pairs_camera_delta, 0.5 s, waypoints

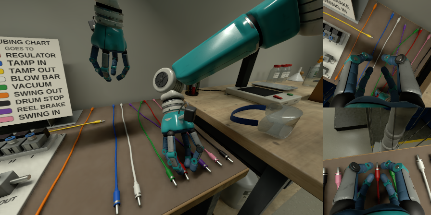R 52 136 253, 15 96 -24, -82 26 52, 26, tips 0 -20 123, 20 0 123, 0 19 122, -19 0 123. L -156 -102 333, -26 76 59, -6 -63 78, 31, tips 0 22 123, 23 0 123, 0 -22 123, -22 0 123. Base. Head 0 25. Camera 250, 0 -91 -43

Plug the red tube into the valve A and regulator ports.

R: position x=+0 y=+2 z=+0 rotation rx=-0.1 ry=+0.0 rz=-0.1 grip=-11 thumb thumb_x=+0 thumb_y=+7 thumb_z=+0 index index_x=-7 index_y=+0 index_z=+0 middle middle_x=+0 middle_y=-5 middle_z=+1 ring ring_x=+5 ring_y=+0 ring_z=+1 | L: position x=+0 y=+0 z=+0 grip=-1 thumb thumb_x=+0 thumb_y=+0 thumb_z=+0 index index_x=+0 index_y=+0 index_z=+0 middle middle_x=+0 middle_y=+0 middle_z=+0 ring ring_x=+0 ring_y=+0 ring_z=+0 | base forward=+0 left=+0 turn_left=+0.0
